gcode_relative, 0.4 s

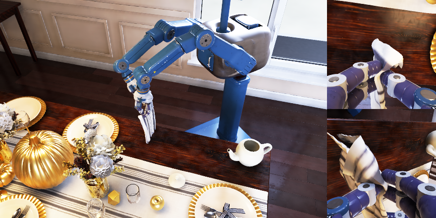R 593 90 243, -35 51 -79, -63 50 60, 0, tips 0 -5 147, 12 8 148, -12 8 148. L 644 159 244, 3 -2 -100, 74 -67 4, 0, tips 0 6 147, 12 -7 148, -12 -7 148. Camera 1003 1125 1220, -32 -66 -68, -89 46 -2

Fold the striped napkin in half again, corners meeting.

G4 P0
